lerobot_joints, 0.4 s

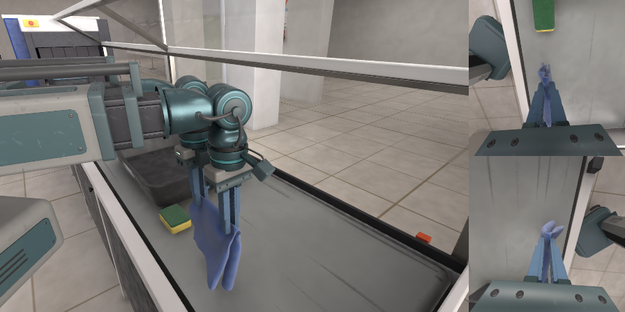R joints 59 18 14 0 -90 -106, 271 -544 185, 0 -1 -100, -72 69 -1, 10. L joints -65 146 152 0 -89 -69, 351 -464 185, 0 -1 -100, 73 -69 1, 10. Torso joints 684. Camera -139 -611 529, 90 13 -42, 13 -99 -1
{"right_j1.pos": 59.2, "right_j2.pos": 17.7, "right_j3.pos": 13.6, "right_j4.pos": -0.2, "right_j5.pos": -89.6, "right_j6.pos": -105.7, "right_grip.pos": 12, "left_j1.pos": -64.6, "left_j2.pos": 146.2, "left_j3.pos": 151.6, "left_j4.pos": 0.0, "left_j5.pos": -89.3, "left_j6.pos": -68.7, "left_grip.pos": 12, "t1.pos": 684.5}

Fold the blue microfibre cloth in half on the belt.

{"right_j1.pos": 59.6, "right_j2.pos": 12.5, "right_j3.pos": 8.5, "right_j4.pos": -0.3, "right_j5.pos": -89.8, "right_j6.pos": -106.0, "right_grip.pos": 9, "left_j1.pos": -64.9, "left_j2.pos": 141.9, "left_j3.pos": 147.2, "left_j4.pos": 0.1, "left_j5.pos": -89.5, "left_j6.pos": -68.4, "left_grip.pos": 9, "t1.pos": 684.5}
